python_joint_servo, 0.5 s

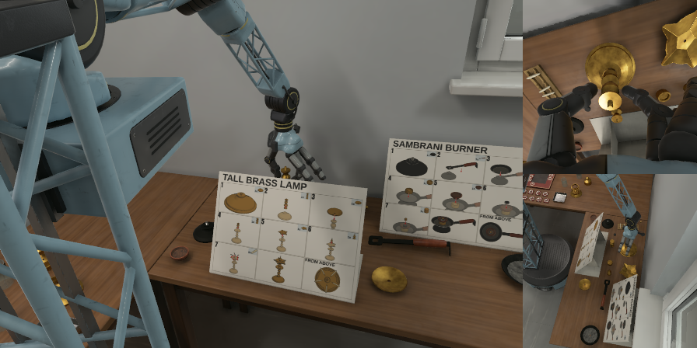R joints -2 87 -19 63 35 35 83, 833 -116 135, 1 0 -100, -37 -93 0, 42, tips 0 -34 176, 30 125 157, 0 32 178, -30 124 157. Torso joints 880. Camera -279 -336 805, 83 23 -50, 22 -97 -7
arm.servo_j([-0.034, 1.514, -0.333, 1.105, 0.608, 0.608, 1.452])
arm.gripper.move(0.042)
arm.move_thumb(0.000, -0.034, 0.176)
arm.move_index(0.030, 0.125, 0.157)
arm.move_middle(0.000, 0.032, 0.178)
arm.move_ring(-0.030, 0.124, 0.157)
torso.move(0.880)

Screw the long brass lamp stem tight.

arm.servo_j([0.063, 1.491, -0.157, 1.099, 0.290, 0.572, 0.651])
arm.move_index(0.030, 0.124, 0.157)
